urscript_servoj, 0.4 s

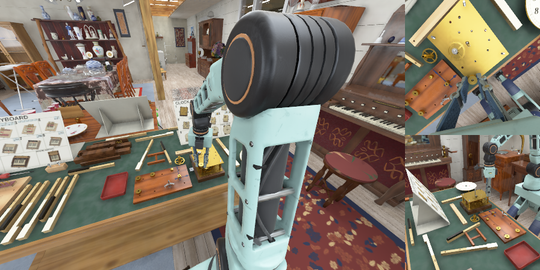R joints 20 9 12 116 -3 55 -156, 422 -57 121, 0 0 -100, -50 -87 0, 25. Torso joints 230. Base. Camera 2 103 603, 76 -30 -58, -37 -93 0
servoj([0.3419, 0.1615, 0.2176, 2.0281, -0.0460, 0.9547, -2.7228])
rq_move(209)
set_torso([0.230])
set_base([0.000, 0.000, 0.0000])

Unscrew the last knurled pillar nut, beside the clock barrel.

servoj([0.3420, 0.1617, 0.2173, 2.0278, -0.0458, 0.9551, -2.7207])
rq_move(183)
